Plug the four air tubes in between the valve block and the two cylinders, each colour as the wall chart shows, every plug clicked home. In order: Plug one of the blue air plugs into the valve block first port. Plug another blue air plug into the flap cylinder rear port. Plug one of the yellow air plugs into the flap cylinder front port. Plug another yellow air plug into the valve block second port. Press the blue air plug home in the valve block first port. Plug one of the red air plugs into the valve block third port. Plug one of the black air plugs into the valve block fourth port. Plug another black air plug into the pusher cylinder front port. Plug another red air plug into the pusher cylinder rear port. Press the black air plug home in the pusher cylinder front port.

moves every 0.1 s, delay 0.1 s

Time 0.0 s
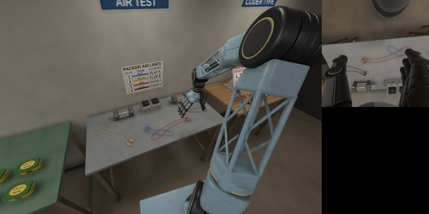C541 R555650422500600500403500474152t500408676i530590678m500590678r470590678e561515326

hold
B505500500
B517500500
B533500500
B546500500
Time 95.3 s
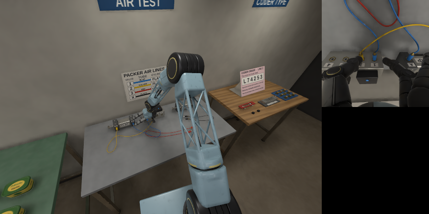C541 R468704453481592533408495461052t500453676i530625657m500529678r470625657e521548370

R500500501t500512500m500495500
Rt500512500m500496500
Rt500512500
Rt500512500
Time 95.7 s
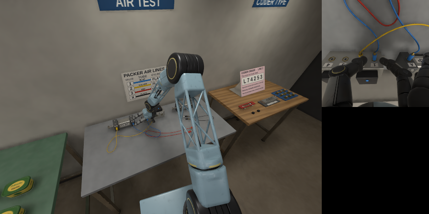C541 R468704453481592533408495461031t500467676i530625657m500521678r470625657e521549371

Rt500504499i500499501m500493498r500499501
Rt500501500i500500501m500499500r500500501
R500502500t500502500m500501500
R500504501t500504499m500497499r500499501
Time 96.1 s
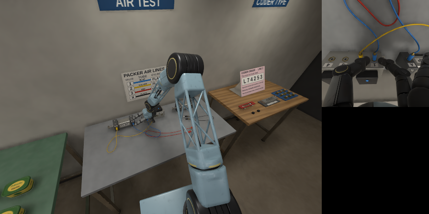C541 R468704453481592533408495461021t500474676i530625657m500517677r470625656e521549371

R499507502t500510497i500496503m500486495r500496504
R499508503t500501500i500501499m500502500r500501499
R499509502t500500501i500503497m500507502
R500510501i500505496
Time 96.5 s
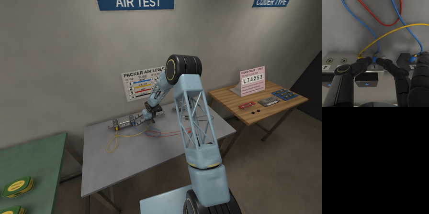C541 R468707454481592533408495461012t500479675i530621661m500514676r470623659e520551372

R500510501i500504496
R500509501i500503497
R500508500i500501499
R500507500
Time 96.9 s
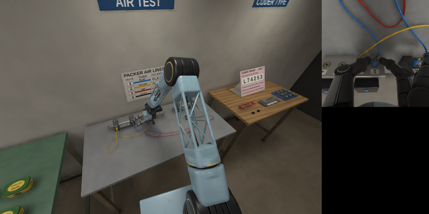C541 R468711454481592533408495461019t500478676i530625657m500520678r470625657e518554374

R500505500
R500504500
hold
hold
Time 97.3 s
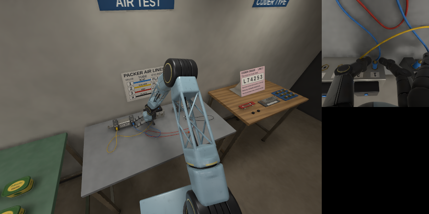C541 R468714454481592533408495461019t500478676i530625657m500520678r470625657e517555375

hold
Rt500502500m500498500
Rt500505500m500496500
Rm500496500
Rt500505500m500496500
Rt500505500m500496500
